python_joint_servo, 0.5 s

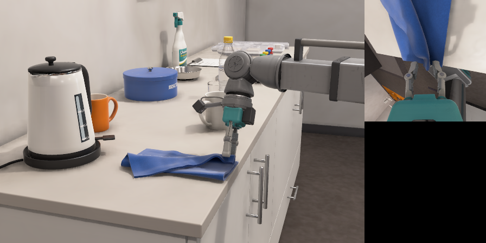R joints 60 111 91 27 -95 -9, 459 -532 33, 34 30 -89, -68 -57 -45, 30. Torso joints 587. Camera 962 282 396, -41 -86 -29, -90 43 -1
arm.servo_j([1.046, 0.111, 0.091, 0.465, -1.656, -0.154])
arm.gripper.move(0.030)
torso.move(0.587)

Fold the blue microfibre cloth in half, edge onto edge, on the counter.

arm.servo_j([1.082, 0.130, 0.111, 0.737, -1.760, -0.189])
